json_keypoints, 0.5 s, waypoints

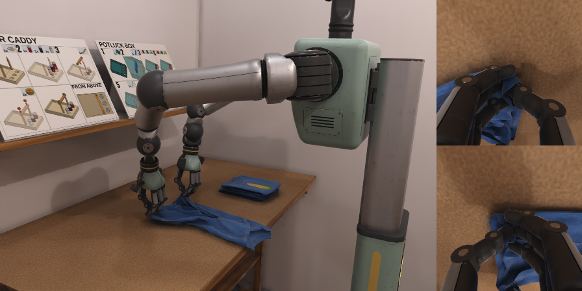R 586 -73 852, 4 14 -99, -100 -2 -4, 0, tips 0 -5 142, 23 3 144, 0 12 147, -23 4 144. L 591 127 850, 5 -13 -99, 100 -2 5, 0, tips 0 3 142, 23 -1 144, 0 -12 148, -23 0 144. Base. Camera -178 1139 1363, 45 -86 -22, -88 -47 4
{"right": {"points": [581.3, -90.1, 970.7, 596.0, -73.0, 852.4, 576.0, -73.4, 851.5], "thumb": [0.0, -4.6, 142.3], "index": [23.0, 3.4, 143.8], "middle": [0.0, 12.4, 146.8], "ring": [-23.0, 3.7, 144.3]}, "left": {"points": [585.0, 143.3, 968.9, 600.9, 127.2, 850.6, 580.9, 127.6, 849.6], "thumb": [0.0, 3.1, 142.5], "index": [23.0, -0.8, 144.3], "middle": [0.0, -11.8, 148.1], "ring": [-23.0, -0.1, 143.8]}, "base": [0.0, 0.0, 0.000]}

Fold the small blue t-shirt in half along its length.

{"right": {"points": [574.6, -98.3, 965.6, 591.6, -81.1, 847.6, 571.2, -82.2, 846.3], "thumb": [0.0, 1.4, 139.0], "index": [23.0, 3.9, 143.7], "middle": [0.0, 3.6, 143.6], "ring": [-23.0, 3.9, 143.6]}, "left": {"points": [574.6, 164.0, 964.1, 592.1, 147.1, 846.2, 572.2, 148.3, 844.8], "thumb": [0.0, -4.5, 139.1], "index": [23.0, -0.2, 143.8], "middle": [0.0, 0.0, 143.2], "ring": [-23.0, 0.9, 143.8]}}
